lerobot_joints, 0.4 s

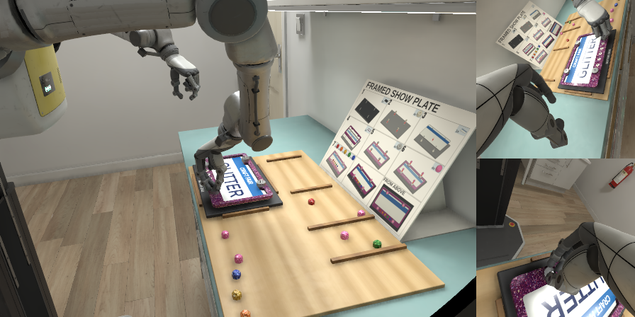R joints 92 29 -130 94 -17 30 65, 452 7 62, 2 -3 -100, -67 74 -3, 8, tips 17 38 133, 25 62 135, 7 62 133, -11 43 71. L joints -20 97 2 137 83 -36 -1, 430 387 212, 0 0 -100, -71 71 0, 18, tips 16 -27 122, 17 -75 124, 7 -47 80, -11 -43 72. Torso joints 790. Base. Camera 364 -862 500, 17 91 -39, 98 -21 -7
{"right_j1.pos": 92.2, "right_j2.pos": 29.2, "right_j3.pos": -129.7, "right_j4.pos": 93.9, "right_j5.pos": -16.7, "right_j6.pos": 29.9, "right_j7.pos": 64.9, "right_grip.pos": 8, "right_thumb_x.pos": 16.5, "right_thumb_y.pos": 37.9, "right_thumb_z.pos": 133.3, "right_index_x.pos": 25.1, "right_index_y.pos": 62.4, "right_index_z.pos": 134.6, "right_middle_x.pos": 6.7, "right_middle_y.pos": 61.6, "right_middle_z.pos": 133.1, "right_ring_x.pos": -10.7, "right_ring_y.pos": 43.4, "right_ring_z.pos": 70.6, "left_j1.pos": -19.7, "left_j2.pos": 96.6, "left_j3.pos": 2.0, "left_j4.pos": 137.5, "left_j5.pos": 83.1, "left_j6.pos": -36.5, "left_j7.pos": -1.4, "left_grip.pos": 17, "left_thumb_x.pos": 15.7, "left_thumb_y.pos": -26.5, "left_thumb_z.pos": 122.1, "left_index_x.pos": 17.4, "left_index_y.pos": -74.7, "left_index_z.pos": 124.0, "left_middle_x.pos": 6.5, "left_middle_y.pos": -47.0, "left_middle_z.pos": 80.3, "left_ring_x.pos": -10.7, "left_ring_y.pos": -43.1, "left_ring_z.pos": 71.6, "t1.pos": 789.6, "forward.pos": 0.0, "left.pos": 0.0, "turn_left.pos": 0.0}

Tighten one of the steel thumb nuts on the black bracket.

{"right_j1.pos": 89.5, "right_j2.pos": 30.3, "right_j3.pos": -129.7, "right_j4.pos": 95.0, "right_j5.pos": -15.0, "right_j6.pos": 23.0, "right_j7.pos": 68.4, "right_grip.pos": 0, "right_thumb_x.pos": 16.9, "right_thumb_y.pos": 45.8, "right_thumb_z.pos": 131.4, "right_index_x.pos": 24.7, "right_index_y.pos": 59.6, "right_index_z.pos": 133.9, "right_middle_x.pos": 6.6, "right_middle_y.pos": 59.6, "right_middle_z.pos": 133.5, "right_ring_x.pos": -10.7, "right_ring_y.pos": 43.7, "right_ring_z.pos": 68.3, "left_j1.pos": -17.8, "left_j2.pos": 96.5, "left_j3.pos": 0.4, "left_j4.pos": 137.0, "left_j5.pos": 83.6, "left_j6.pos": -36.8, "left_j7.pos": -1.6, "left_grip.pos": 17, "left_thumb_x.pos": 15.4, "left_thumb_y.pos": -26.7, "left_thumb_z.pos": 122.0, "left_index_x.pos": 16.6, "left_index_y.pos": -74.4, "left_index_z.pos": 123.5, "left_middle_x.pos": 6.5, "left_middle_y.pos": -47.1, "left_middle_z.pos": 81.0, "left_ring_x.pos": -10.7, "left_ring_y.pos": -43.1, "left_ring_z.pos": 71.7, "t1.pos": 788.4, "forward.pos": 0.0, "left.pos": 0.0, "turn_left.pos": 0.0}
